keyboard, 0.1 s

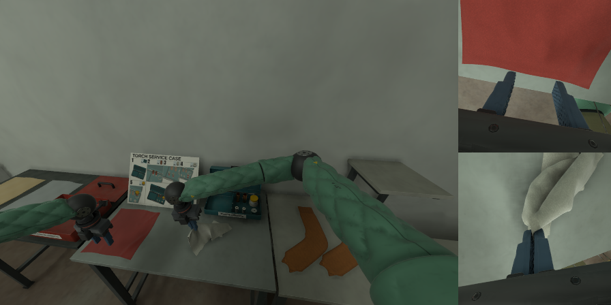R -153 632 433, 24 97 -3, 96 -24 -12, 2. L -523 642 376, 0 100 0, 99 0 -13, 50. Camera 716, 0 49 87, 100 0 0

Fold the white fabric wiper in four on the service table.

R> a7 f6 w2 k1 l1 x2
